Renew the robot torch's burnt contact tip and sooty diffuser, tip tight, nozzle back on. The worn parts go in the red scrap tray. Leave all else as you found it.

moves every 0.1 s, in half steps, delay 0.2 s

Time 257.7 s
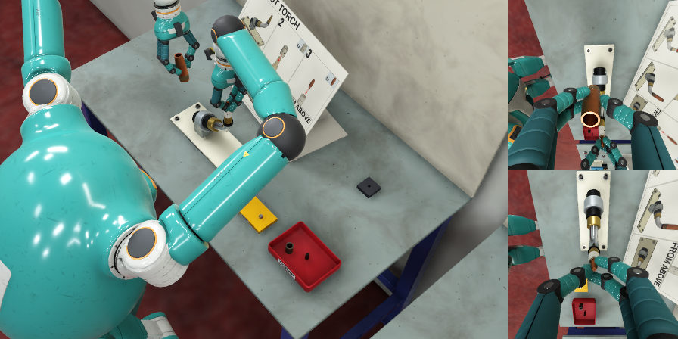C554 R492804516499600500577501563000t500492645i512510647m488499643e519747446 L461801545514597479583500556013t500516645i512488646m488484646e380753572

R500498500500528500500
R499498501500526500500e494488500
R500498500500526500500
R500498500500528500500
R500500500500528500500
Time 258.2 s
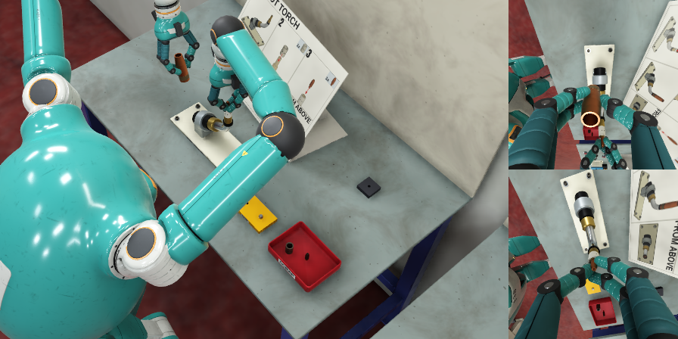C554 R492804516499600500591500542000t500492645i512510647m488499643e518745445 L461801546514597479583500556013t500516645i512488646m488484646e379753572

R500498500500526500500
R500498500500520500500
R500500500500490500500 L500500500
hold
hold
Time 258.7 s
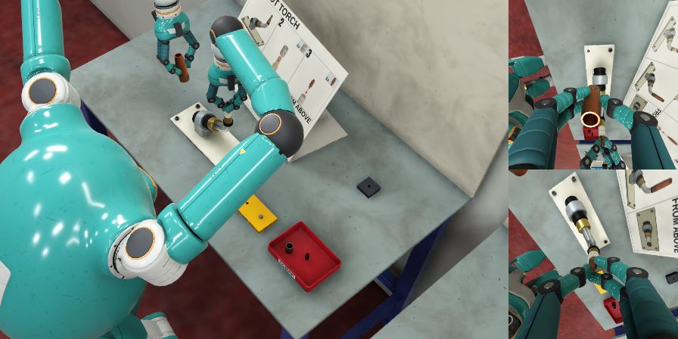C554 R492804516500600500597500523000t500492645i512509647m488499643e518744445 L461801545514597479583500556013t500516645i512488646m488484646e379753572

hold
hold
R500500500500506500500t500526484i500475487m500487493
R500500500500510500500t500529481i500473485m500485491
R500500500500512500500i500472485
R500498500500514500500i500472484m500486491
